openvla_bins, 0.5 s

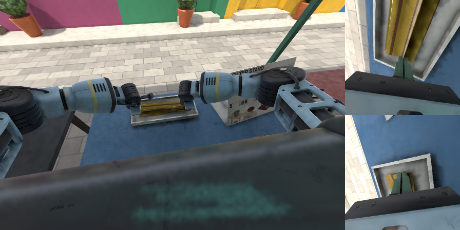R 106 -60 712, 21 23 95, 16 95 -27, 2. L -199 -29 684, -10 28 95, 15 95 -26, 2. Base. Camera 597, 0 -56 -83

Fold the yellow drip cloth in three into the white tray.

130 141 130 133 128 128 1 129 141 130 133 128 129 0 128 128 128
